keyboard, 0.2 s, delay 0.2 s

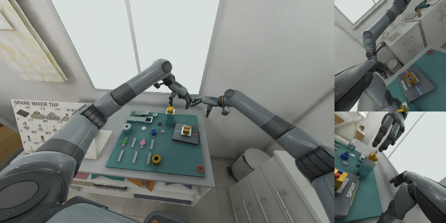R 214 485 542, -26 94 21, -73 -33 59, 96, tips 17 -13 122, 29 106 123, 6 107 125, -18 107 121. L 66 394 482, 0 100 0, -99 0 17, 70, tips 17 -4 124, 28 -90 124, 6 -91 125, -13 -40 67. Base. Head 15 43. Camera 598, 0 68 74, 100 0 0

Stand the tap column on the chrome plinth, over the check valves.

L> a10 r2 w8
